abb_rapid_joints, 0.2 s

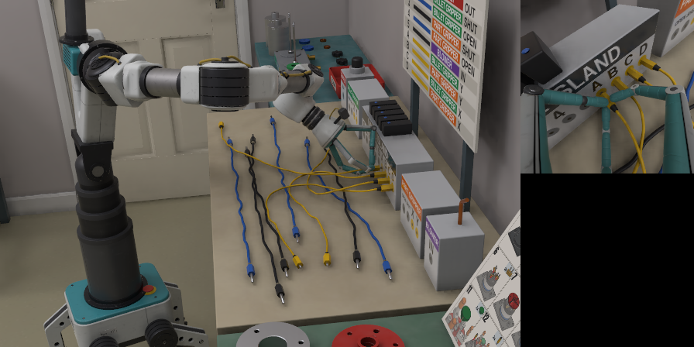R joints 123 67 -129 110 -140 75 57, 635 -503 39, 56 -55 -62, -80 -16 -58, 8, tips 0 -5 163, 12 5 168, -13 5 168. Torso joints 251. Base. Camera -250 -1906 877, 33 83 -45, 91 -40 -6
MoveAbsJ [123.1,67.4,-128.5,110.3,-140.1,74.8,57.5], vmax, fine, tool0;
g_MoveTo 7.7;
Set_thumb [0.0,-4.7,162.6];
Set_index [11.6,5.0,167.5];
Set_middle [-12.5,4.6,167.6];
Set_torso [250.8];
Set_base [0.0,0.0,0.0];

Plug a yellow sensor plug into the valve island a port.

MoveAbsJ [121.9,68.9,-127.3,111.6,-143.3,74.2,58.2], vmax, fine, tool0;
g_MoveTo 0.0;
Set_thumb [0.0,-4.7,164.6];
Set_index [-3.3,-0.2,158.5];
Set_middle [3.5,-0.5,157.6];
Set_torso [249.6];
Set_base [0.0,0.1,0.0];
